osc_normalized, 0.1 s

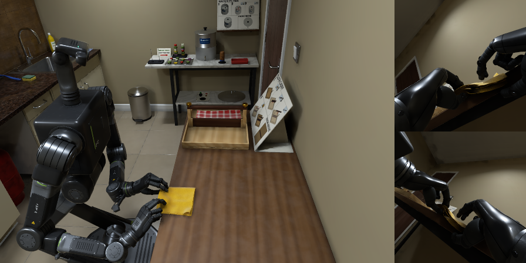R 334 -186 -3, 69 65 -31, 20 24 95, 40, tips 15 19 124, 23 74 125, 7 75 125, -10 40 66, -22 39 59. L 341 -100 15, 93 -4 -36, -36 2 -93, 1, tips 16 -41 123, 23 -56 125, 6 -57 125, -10 -43 56, -22 -42 51. Base. Camera 518 -932 833, -3 84 -54, 100 0 -4

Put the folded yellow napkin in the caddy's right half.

[0.002, 0.001, 0.004, 0.012, 0.022, 0.006, 0.31, 0.000, 0.000, 0.000, 0.000, -0.013, 0.000, 0.000, -0.013, 0.000, 0.000, 0.000, 0.000, 0.000, 0.000, 0.000, 0.000, 0.000, 0.000, 0.000, 0.000, 0.000, 1.00, 0.000, 0.000, 0.000, 0.000, 0.000, 0.000, 0.000, 0.000, 0.000, 0.000, 0.000, 0.000, 0.000, 0.000, 0.000, 0.000, 0.000, 0.000]
